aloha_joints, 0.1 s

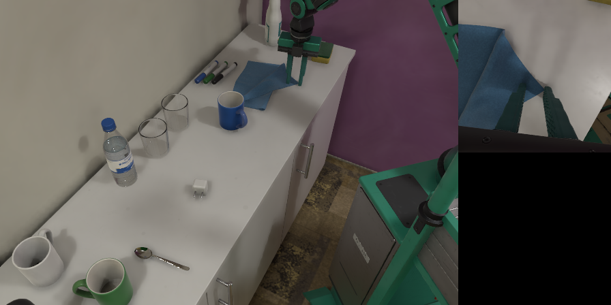R joints -23 38 1 100 1 41 56, 822 189 13, 0 1 -100, -54 -84 -1, 30. Camera -187 681 850, 66 -16 -74, -26 -96 -2
[-0.398, 0.670, 0.023, 1.743, 0.015, 0.715, 0.982, 0.23]

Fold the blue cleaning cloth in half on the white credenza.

[-0.397, 0.676, 0.026, 1.741, 0.017, 0.712, 0.990, 0.16]
